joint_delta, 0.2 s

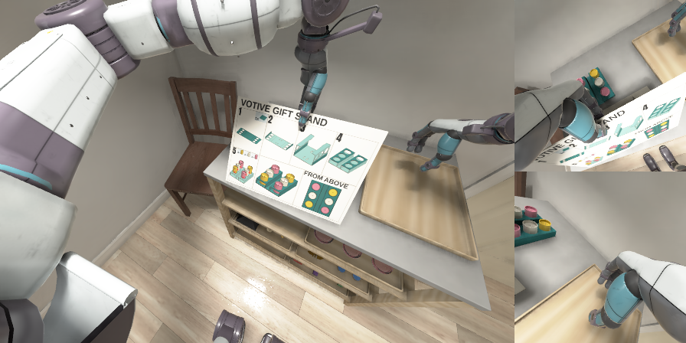R joints 125 66 -103 111 -112 53 -140, 743 -310 982, 0 0 -100, 97 22 0, 62, tips 21 17 153, 30 99 154, 6 99 155. L joints 122 38 -83 107 90 -96 69, 645 63 1087, -50 -1 -86, -86 0 50, 2, tips 21 -45 154, 29 -67 155, 6 -68 154. Torso joints 433. Base. Head 22 52. Camera 207 28 1379, 57 23 -79, 38 -93 0

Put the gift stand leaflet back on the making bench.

R500500500500500500500501t500500500i500501500m500500500 L500500500500499500500505t500502499i500495500m500495500 B500500500 E499500
